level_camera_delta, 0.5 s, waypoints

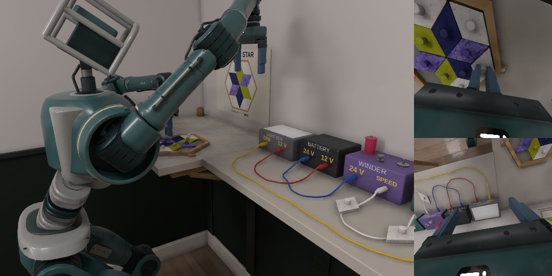R 128 75 969, 0 100 0, -49 0 87, 110. L -167 337 1200, 0 100 0, -51 0 86, 12. Base. Camera 373, -1 29 96, 100 3 0

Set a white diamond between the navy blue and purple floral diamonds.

R500500500 L500508500500500500496 B500500500
